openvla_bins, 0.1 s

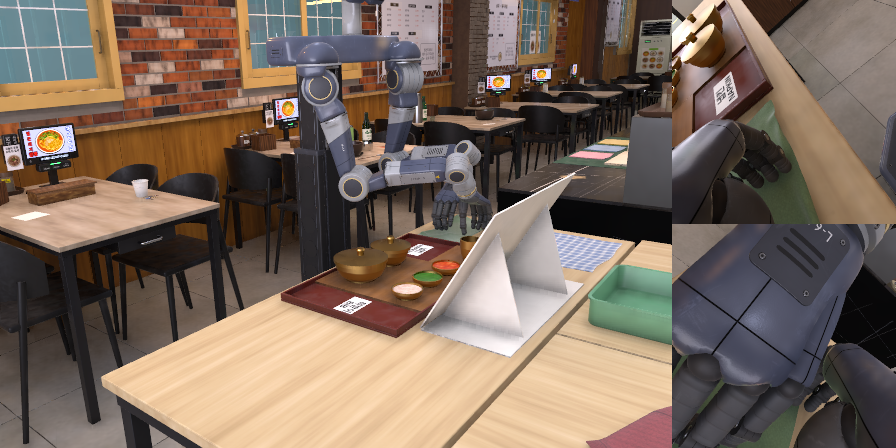R 412 12 1782, 4 96 28, 65 -24 72, 52, tips 15 13 124, 21 81 125, 4 80 125, -13 81 121, -28 83 109. L 343 -3 1839, 4 96 28, 65 -23 72, 52, tips 15 -13 124, 21 -80 125, 4 -80 125, -13 -81 121, -28 -83 109. Base. Camera 547, -4 -96 -28

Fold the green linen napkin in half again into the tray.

128 128 128 128 128 128 137 128 128 128 129 128 128 127 129 128 128 128 128 128 128 128 128 128 128 128 128 128 140 128 128 128 128 128 128 128 127 128 128 128 128 128 128 128 128 128 128
